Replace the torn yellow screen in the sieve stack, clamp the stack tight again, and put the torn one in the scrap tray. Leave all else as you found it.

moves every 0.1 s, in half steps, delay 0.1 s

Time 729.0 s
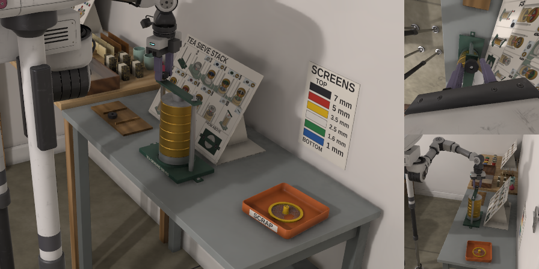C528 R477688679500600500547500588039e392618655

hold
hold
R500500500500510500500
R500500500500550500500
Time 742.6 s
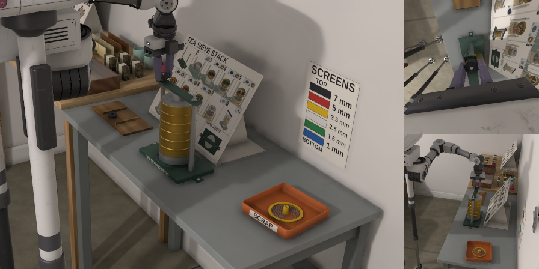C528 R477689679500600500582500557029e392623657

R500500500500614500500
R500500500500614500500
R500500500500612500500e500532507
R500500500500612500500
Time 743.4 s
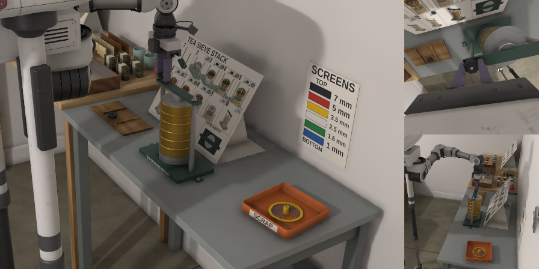C528 R477689679500600500546501411029e391634659

R500500500498612499500
R500500500498612499500
R500500500498612499500
R500500500498612499500
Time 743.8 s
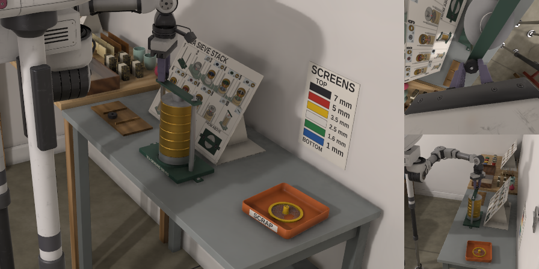C528 R477689679500600501464500407029e391637660

R500498500498612499500
R500498500498610499500
R500498500500610500500
R500498500500612500500e507522504
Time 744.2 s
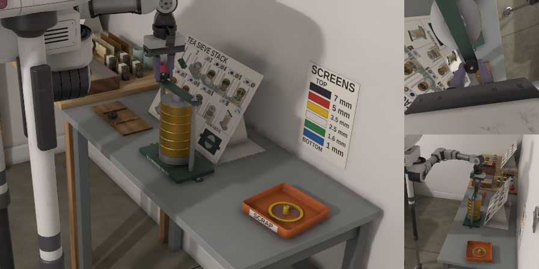C528 R477689679500600500407500464029e391641660

R500498500500612500500
R502498501500612500500
R502498501500612500500
R502498501500612500500
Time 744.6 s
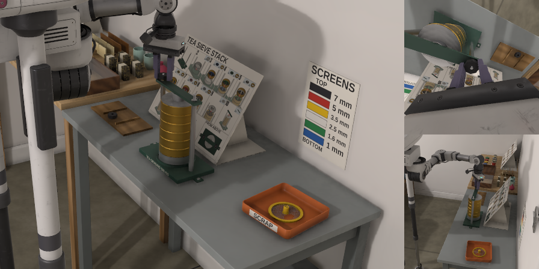C528 R477689679500600500411500546029e392645661

R502498501500604500515
R502498501500564500510
R502498501500522500500
hold
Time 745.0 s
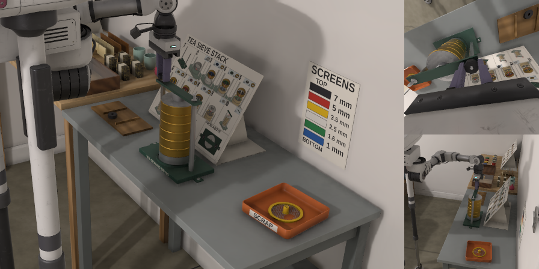C528 R477689679500600500453500588029e392646661

hold
hold
hold
hold
R498500499500454500500
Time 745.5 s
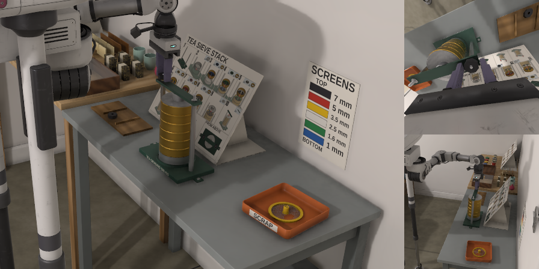C528 R478689680500600500453500588039e392646661

R498502499500406500500
R500502500499388502500
R500500500500386500500
R500500500500386500500
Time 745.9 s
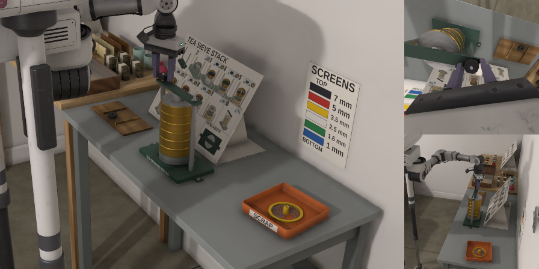C528 R477689679499600500408500540039e392644661

R500500500500388500500e498494499
R500500500500388500500
R500500500500386500500
R500500500500386500500
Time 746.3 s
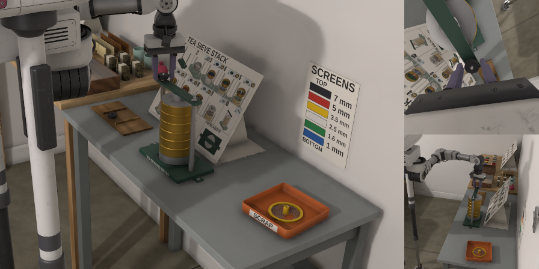C528 R477689679500600500410500457039e392642661

R500500500500388500500
R500500500500388500500
R500500500500386500500
R500500500500386500500
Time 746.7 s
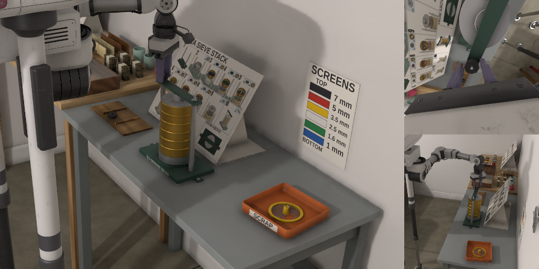C528 R478689679500600500473500404039e391638660

R500500500500386500500
R500500500500386500500
R500500500500388500500e499486497
R500500500500388500500
